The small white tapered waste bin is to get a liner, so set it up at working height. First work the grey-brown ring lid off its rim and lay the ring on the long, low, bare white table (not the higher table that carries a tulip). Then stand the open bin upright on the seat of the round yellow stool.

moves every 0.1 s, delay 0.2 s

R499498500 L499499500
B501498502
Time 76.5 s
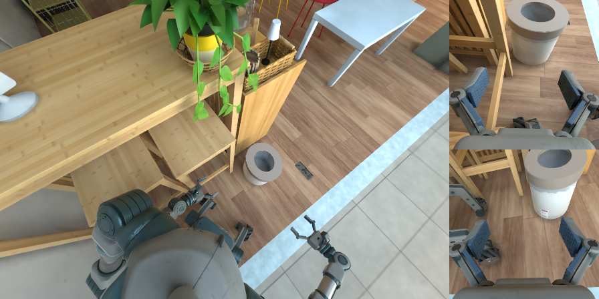C568 R595730235446542573584514553096e562680152 L476720283569550552561499420096e392665197 E537569

B502494506
B504487511
B507480516
B509473522
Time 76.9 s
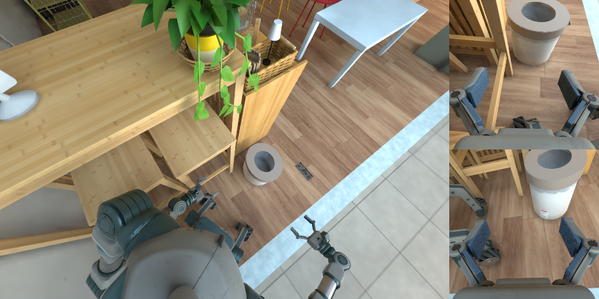C569 R595730234447542573584515553096e562680151 L477721282569550552561499420096e392665196 E537569

B512468528
B514462533
B516457538
B518452542
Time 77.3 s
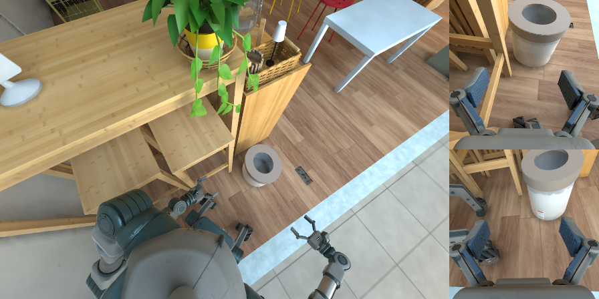C569 R596730235447542573584514553096e561680151 L477721282569550552561499420096e391665197 E537569

B520448546
B522444550
B523441553
B524437555
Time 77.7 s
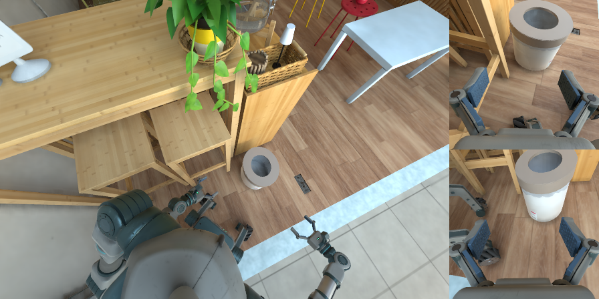C569 R596730235446542573584515553096e559680151 L477721282569550552561499420096e390665198 E537569

B525435558
B527433560
B527432560
B527431560
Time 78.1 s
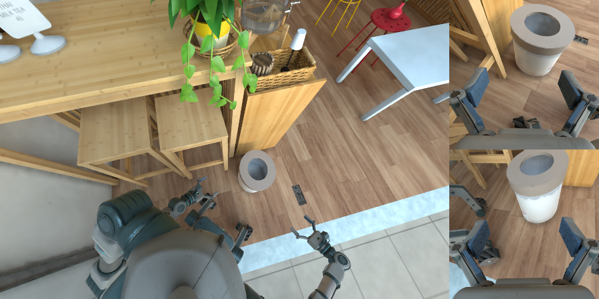C568 R595730235446542573584515553096e558680151 L477721283569550552561499420096e389665199 E537569

B527431561
B527432560
B527434559
B526436557
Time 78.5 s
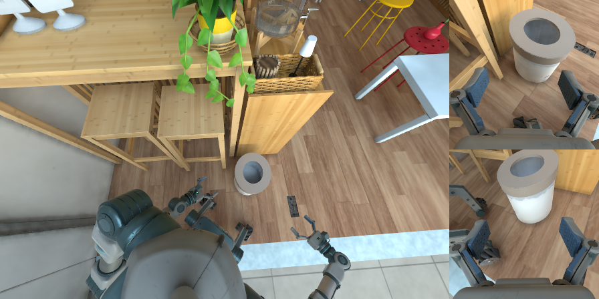C568 R595730235446542573584515553096e558680151 L476720283569550552561499420096e388665200 E537569

B524438555
L499499500 B523441552
B521444549
B519448545
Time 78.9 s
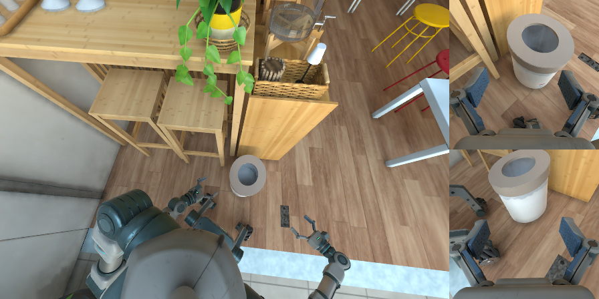C568 R594730235446542573584515553096e558680151 L476720283569550552561499420096e388665199 E537569

B518453541
B516459536
B513464532
B511470527
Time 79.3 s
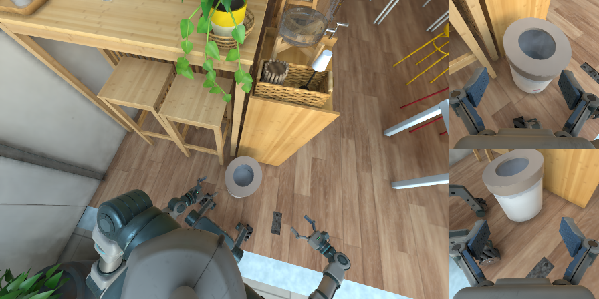C568 R594730236446542573584515553096e559680152 L475720283569550552561499420096e388665199 E537569

B509476521
B506482515
B504488510
hold
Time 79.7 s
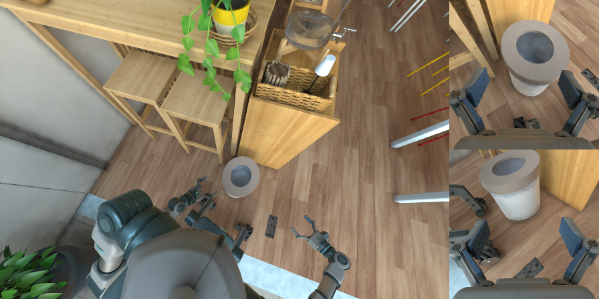C568 R594730235446542573584515553096e560680152 L475720283569550552561499420096e389665198 E537569

hold
hold
hold
hold
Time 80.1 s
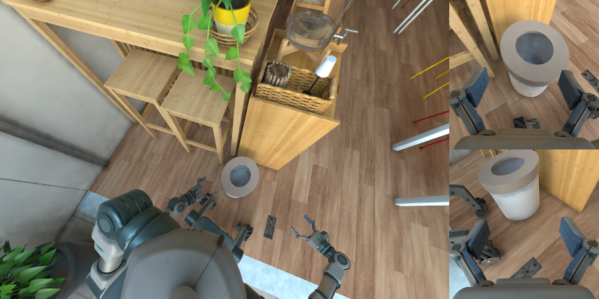C568 R594730235446542573584515553096e562680152 L475721283569550552561499420096e391665197 E537569

hold
R493502508497503499500 L501500504498499502500
R484505518494506498500 L501503509496498504497
R475509529491509496500 L502506515494496506500
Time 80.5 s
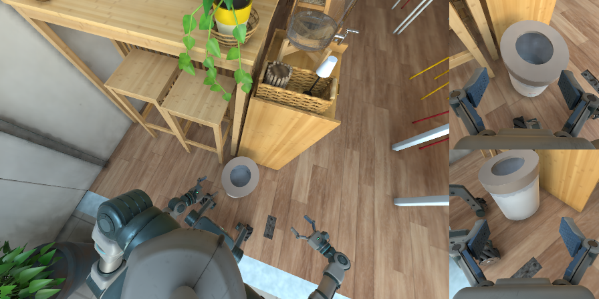C568 R595730235447542573584515552096e562680152 L476721283569550552561499420096e392665197 E537569

R469511536489512495500 L503507518492495508495
R466512540488514495500 L504507519490495510500e548519502
R465512540488514495500 L504508520490495510500e538521512
R465511540488514494500 L503508521491494510497e531521518
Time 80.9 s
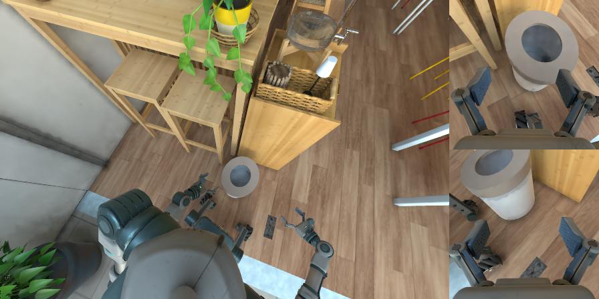C568 R584735249460556573591517537096e556683151 L478723290561561550565498424091e407670194 E537569

R466512540487514494500 L503507520491494509495e527521522
R468511540488514494500e468517533 L504506520491494509500e530520523
R468511538488514494500e462517539 L504507520491495510500e533518525
R468512538488514494500e452514548 L504507520491495510500e527518530
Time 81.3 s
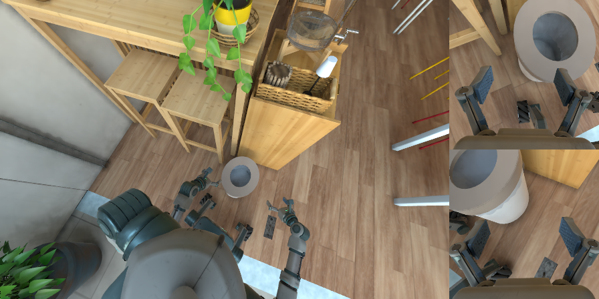C568 R569742266479571567598514515096e546688157 L480727298548576545571497430086e420678200 E537569

R467513539488514495500e439510558 L504507520491495509496e518518535
R466514540487514495500e432502565 L504507520491495509500e520516536
R467515538487513494500e444493562 L504506519491495509500e525513534
R472512530489511495500e465490548 L504504515492496507500e522508528
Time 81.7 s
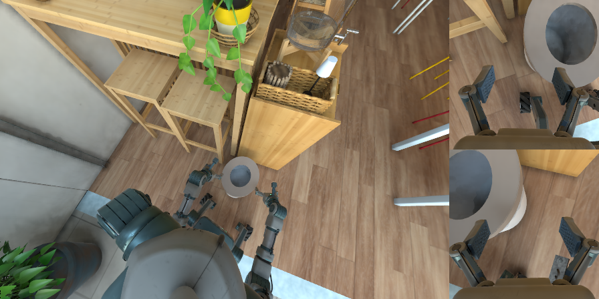C568 R556748282497583556599508493096e526694177 L482731307533587537576498435082e431686212 E537569

R480507521492508496500 L502502511495497505500
R489503510496504498500 L501500505498498503500
R495501503 L501499501499499501503
L500499499500500501503
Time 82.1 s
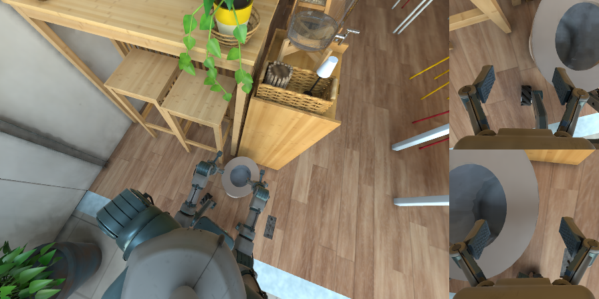C569 R546753294510589544598500478096e510691197 L484734313523593530580500440082e439690223 E537569

L500498500500500500503
L500498499500500500496
hold
hold
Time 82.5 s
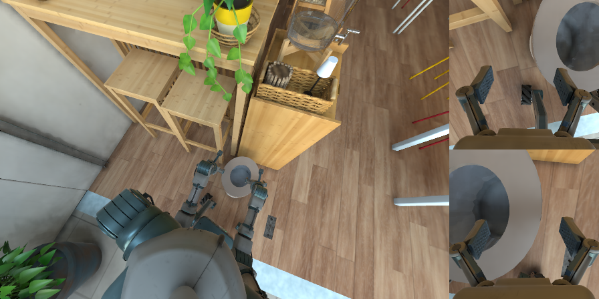C569 R545754294510590543597500478096e509690198 L484734313522593529580500440085e440690224 E537569

hold
L500499500
R500498499
R502504501
R504513506499500500500
R505521510
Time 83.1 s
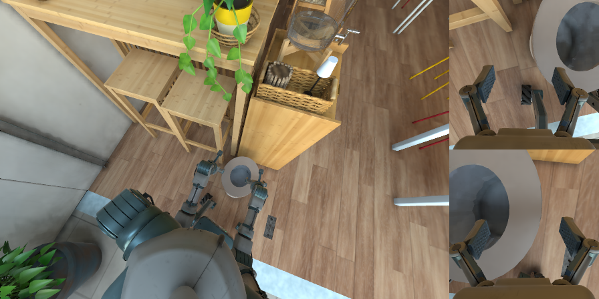C569 R546754294510590543597500478096e509690198 L484734313522593529580500440081e440690224 E537569

R504523511
R504523510
R503521510
R502519509
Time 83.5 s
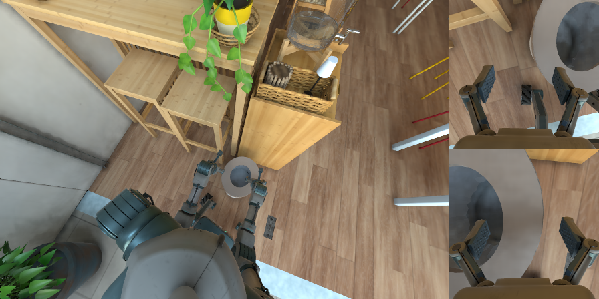C569 R548764298510590542597500478096e513690204 L484734313522593529580500440081e440690224 E537569

R501515508
R501509505
hold
hold
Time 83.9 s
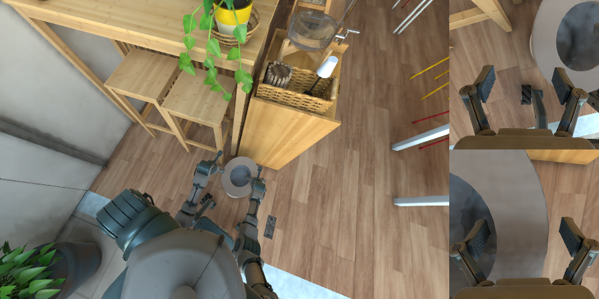C569 R548772302510590542597500477096e518687211 L484734313522593529580500440081e440690224 E537569

R500498499500500500460
R500499499500500500460
R500498499500500500460
R500498499500500500460
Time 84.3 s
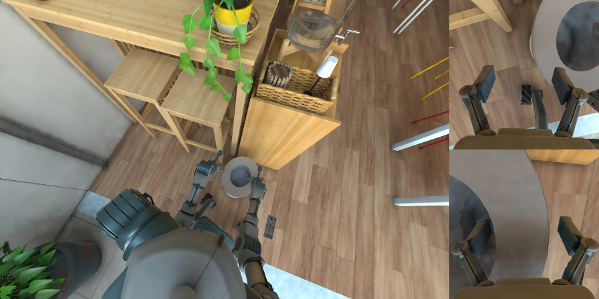C569 R549772302510590542597500477087e518687212 L484734313522593529580500440081e440690224 E537569

R500498500500500500460
R499499500500500500490
R499499500500500500490
R499499499500500501490
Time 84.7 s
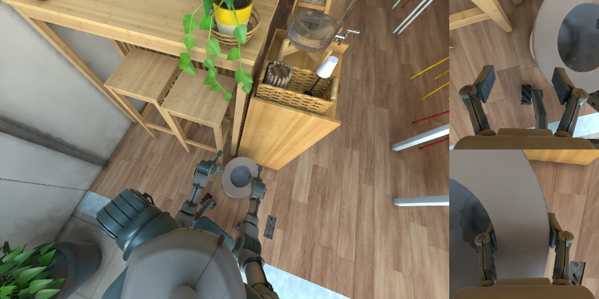C569 R549772302510590542597500477058e518687212 L484734313522593529580500440081e440690224 E537569

hold
hold
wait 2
R499493499501499500500
R499487500e500503494
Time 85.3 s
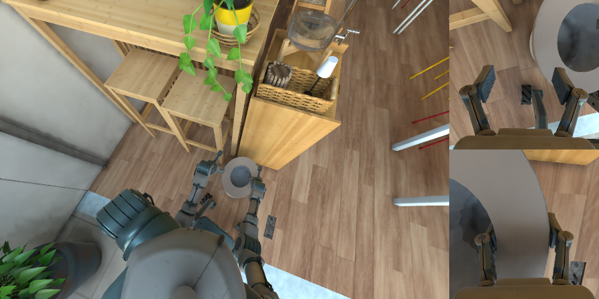C569 R549772302510590542597500477058e518687212 L484734313522593529580500440081e440690224 E537569

R500480501
R501476500500500501500
R500469500
R502463498
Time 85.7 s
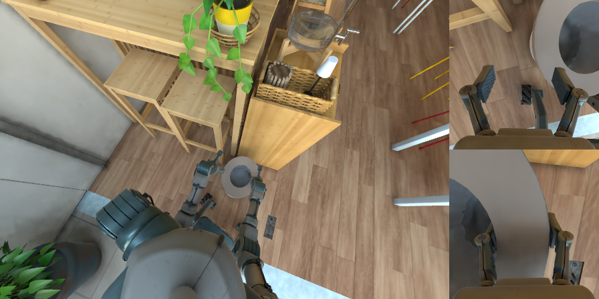C569 R548768302510590543598499478058e517688209 L483733312522593529580500440081e440690224 E537569

R508464489500501500500e495503488
R517469480500503500500e500505482 L500499499500500500503
R526480469500504500500 L501502500500500500503
R531489461500505501500 L503505500500500500496
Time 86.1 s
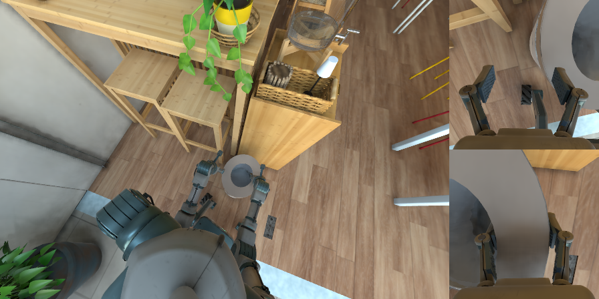C569 R550754300510590543597500478058e513689205 L484734313522593529580500440081e440690224 E537569

R534494458500506501500 L505509501
R534495458500506500500e510506473 L507512502501500500500
R535495458500505500500e505504477 L507514502
R534494457500505500500e499502484 L507514502500500500497
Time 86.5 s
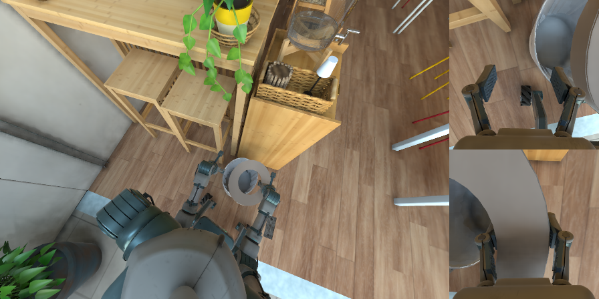C569 R562748285512590543596501471058e514692194 L485736313522593529580500440077e441690224 E537569

R533494457499506500500e502502483 L507514502
R534495457499506500500e507502482 L506514502
R534495458500505500500e503501489 L506513503
R533494458500505500500e503500490 L507513503501500500496
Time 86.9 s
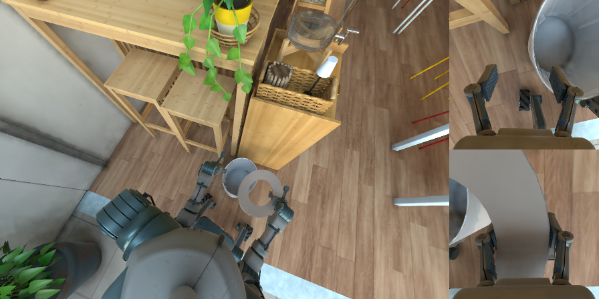C569 R576746267516590541593500464058e515693184 L488743314522593529580500440074e442690226 E537569

R532494458500506500500e509501486 L507514502
R534494458500506500500e514501482 L507514502
R533495457499505500500e516500481 L506514502
R533494457499505500500e517499482 L506514502500500499496
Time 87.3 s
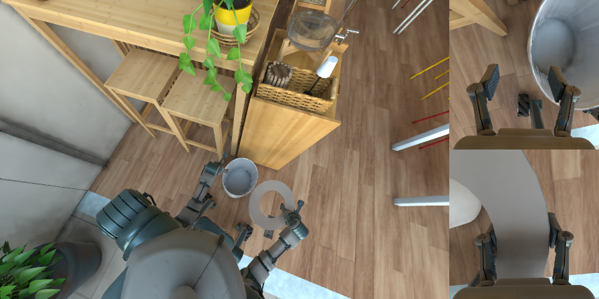C569 R590744249519590540590501457058e517694178 L491750316522593529580500440070e444691229 E537569

R532494458500505500500e517499482 L506514502
R531494460500505500500e518498483 L506514503
R526495467500504500500 L505511502
R519495476500503500500 L503507501
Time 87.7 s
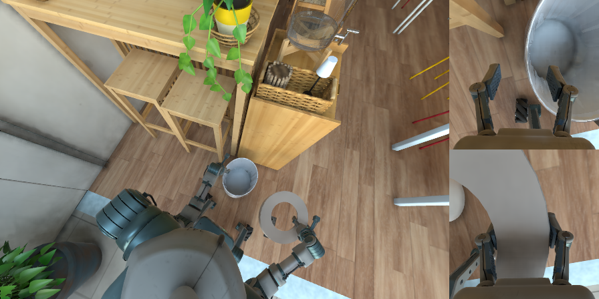C568 R604742231522590539587501450058e523694170 L494757317522593529580500440066e445691232 E537569

R509497487499502500500
L500500501500500500503
R499498500 L499499500500500500503
L499499500500500500503
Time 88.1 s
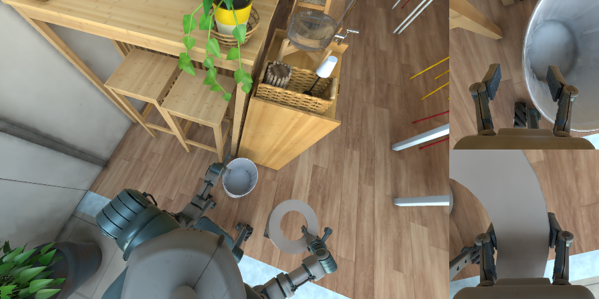C568 R613741221523590537584501446058e528693165 L495761318522593530580500440066e446691234 E537569

L500498499500500500496
L500498500
hold
hold
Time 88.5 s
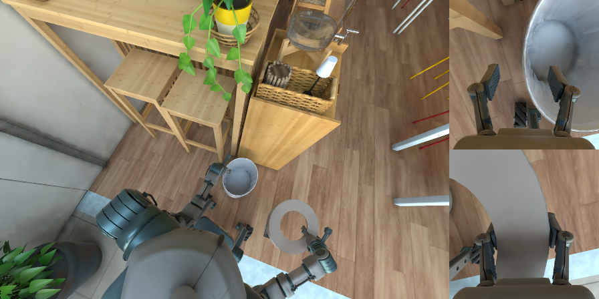C568 R613741221524590537584500446058e528693165 L495761318522593529580500440069e446691234 E537569

hold
hold
R499497499501500500500
R499496500 L499498500
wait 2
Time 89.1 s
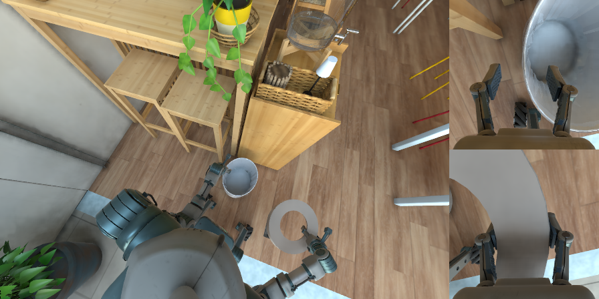C568 R613741221524590537584500446058e527693165 L495761318522593529580500440065e446691234 E537569

hold
L499509503
L500520507
L502525509e501503519
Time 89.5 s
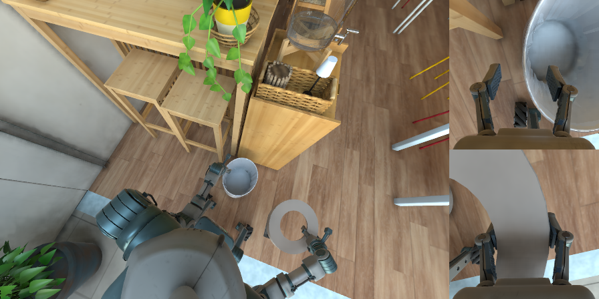C568 R613740221524590537584500446058e527693165 L495761318522593530580500440065e446691234 E537569

L505524508e502502521
L506524508
L506523508
R499498499 L505520506
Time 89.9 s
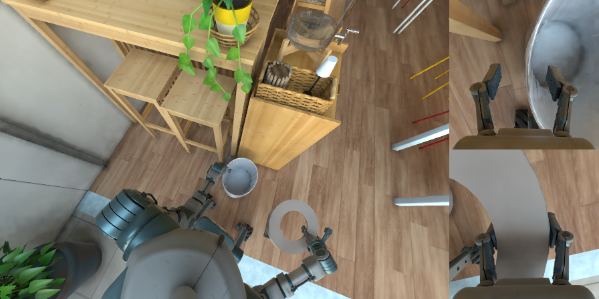C569 R613740221524590537584500446058e527693165 L497772321522593529580500440065e446692241 E537569

L504514505
L501506502e507499507
hold
L500499499
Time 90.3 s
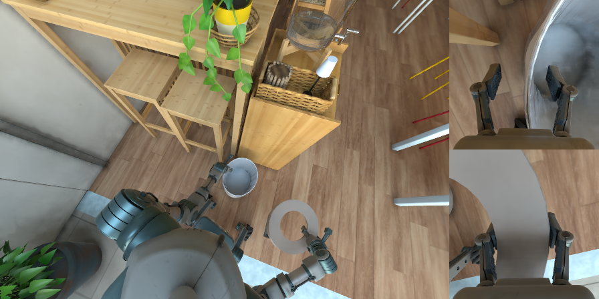C569 R613740221524590537584500446058e527693165 L499781324522593530580500440065e449692248 E537569

L500499500500500499460
L500498500500500499460
L499498500500500500460
L499499499500500500460
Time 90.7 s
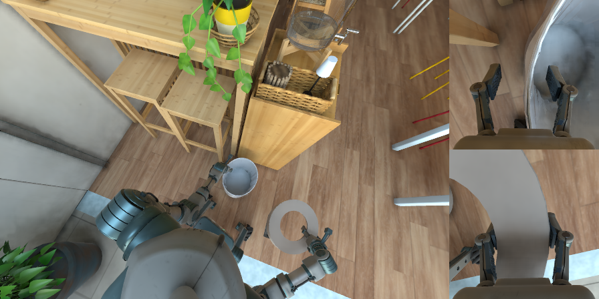C569 R612740220524590537584500446058e527693165 L499781324522593529580500440062e450692248 E537569

L500499500500500500461
hold
hold
hold
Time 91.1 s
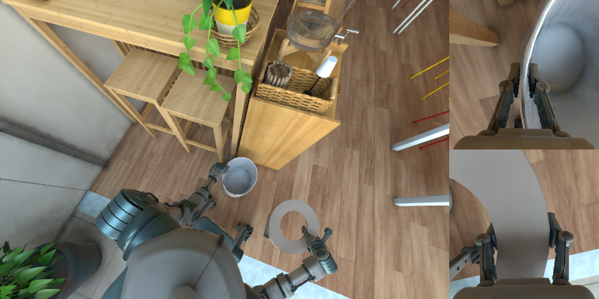C568 R613740220524590537584500446058e527693165 L499781324522593529580500440011e450692248 E537569

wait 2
L499493499
L499487499499500499500
L500479500
L500474500499500498500
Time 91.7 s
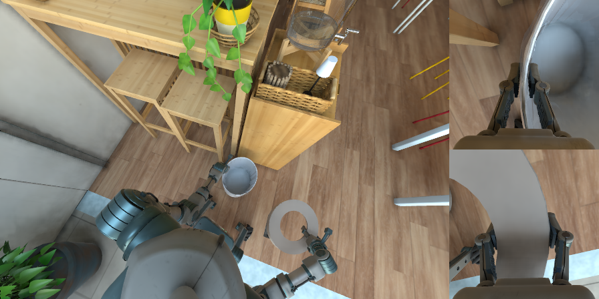C569 R612740220524590537584500446058e527693165 L498780324522593529580500440011e450692247 E537569

L501467498
L498459497
L497452494e496499482
L495449490500501498500e495499482
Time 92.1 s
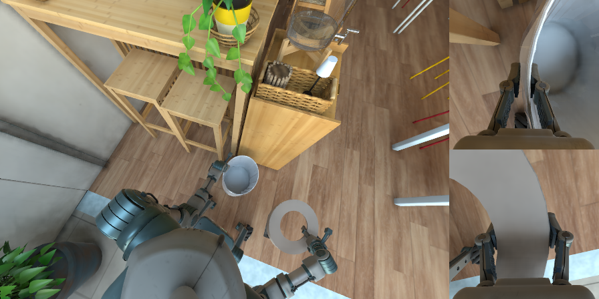C569 R612740220524590537584500446058e527693165 L498770323523593528580499440011e450691243 E537569

L495447489e497498482
L495447488500501499500e500497484
L495447488500501499500e499498488
L494448488e490502496
